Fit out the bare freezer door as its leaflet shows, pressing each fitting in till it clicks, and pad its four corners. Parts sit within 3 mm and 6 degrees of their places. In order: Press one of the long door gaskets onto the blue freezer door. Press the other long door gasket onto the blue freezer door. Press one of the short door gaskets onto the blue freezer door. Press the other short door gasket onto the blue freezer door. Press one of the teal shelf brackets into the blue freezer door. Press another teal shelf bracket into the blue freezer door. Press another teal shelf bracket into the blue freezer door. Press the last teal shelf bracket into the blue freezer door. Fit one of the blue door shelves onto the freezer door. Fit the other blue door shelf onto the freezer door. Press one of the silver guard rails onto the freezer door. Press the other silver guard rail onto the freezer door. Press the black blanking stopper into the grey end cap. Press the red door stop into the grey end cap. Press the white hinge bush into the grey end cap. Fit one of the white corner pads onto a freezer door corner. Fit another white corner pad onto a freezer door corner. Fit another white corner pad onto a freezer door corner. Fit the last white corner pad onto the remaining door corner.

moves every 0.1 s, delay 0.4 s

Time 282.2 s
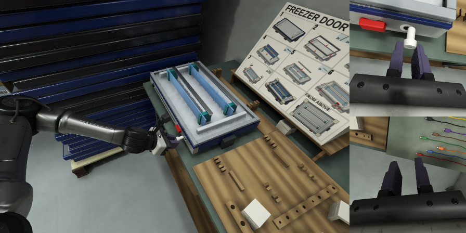C549 R584563201527592528572500431025e602556122 L501643344574559532540500408018e391588329 E544548

L502510501e501514497
L503512501500500499500e501517496
L503511501e501514497
L502507502e501510498
L502502502
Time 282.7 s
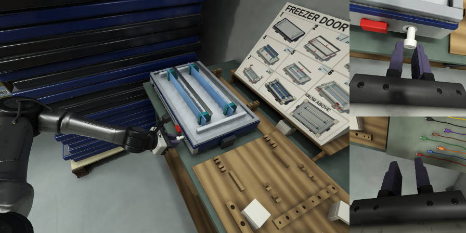C549 R584563201527592528572500431025e602556122 L502645345574559532540500408018e391590329 E544548

L504500502
L505499502
L504499501
L502499501
hold
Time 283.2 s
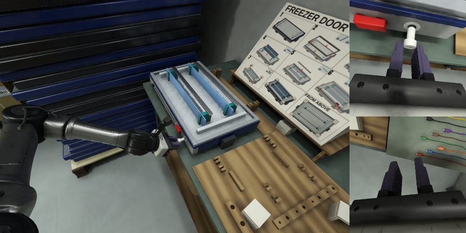C549 R584563201527592528572500431025e602556122 L503649346575558532540500408018e392596328 E544548

L501499502
L501500502
hold
L501500500500499500500
L502500499
L502499500
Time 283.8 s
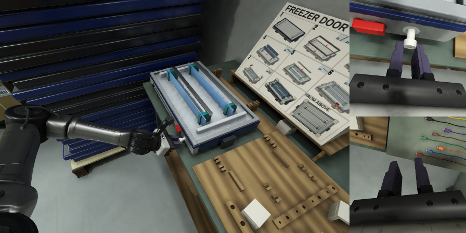C549 R584563201527592528572500431025e602556122 L505649347575558532540500408018e393596328 E544548

L502499501
hold
L501499501
hold
hold
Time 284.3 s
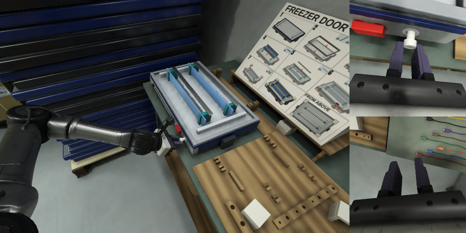C549 R584563201527592528572500431025e602556122 L505649347574558533541500409018e393597328 E544548

L503499502
L505499503
L506499503
L506499503
L506500502
L505500502
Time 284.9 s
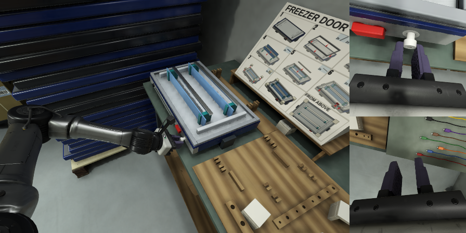C549 R584563201527592528572500431025e602556122 L506649347574558533541500409018e394597329 E544548

L505500503
L505500503
L505500503
hold
hold
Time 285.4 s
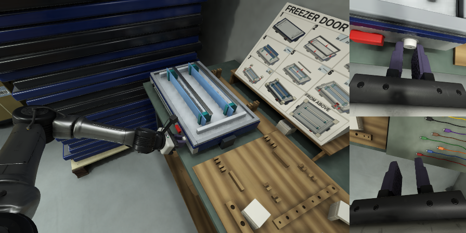C549 R584563201527592528572500431025e602556122 L508649348574558533540500409018e396598329 E544548

L502499501
L500499500
L499499500
hold
hold
L499499500500500499514
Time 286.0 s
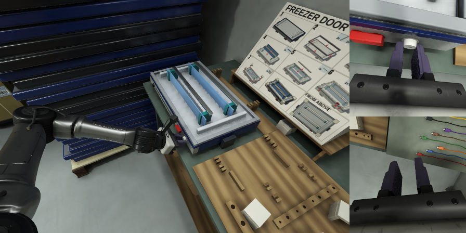C549 R584563201527592528572500431025e602556122 L508649348574558533540500409018e396598330 E544548

L499499500500500499510
hold
hold
hold
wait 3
L494496497
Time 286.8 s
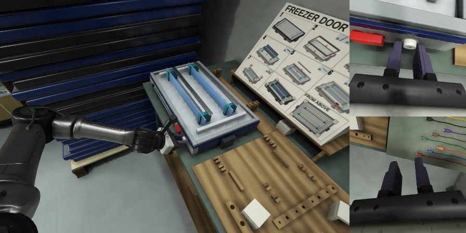C549 R584563201527592528572500431025e602556122 L508649348575558533540499409027e396598329 E544548

L488491494
L489483496
L495476499
L500467500
L501462500
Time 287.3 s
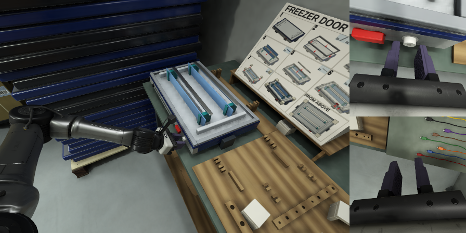C549 R584563201527592528572500431025e602556122 L507648348575558533540499409028e395598329 E544548

L500459500
L500459500
L500462500
L500469500
L500483499
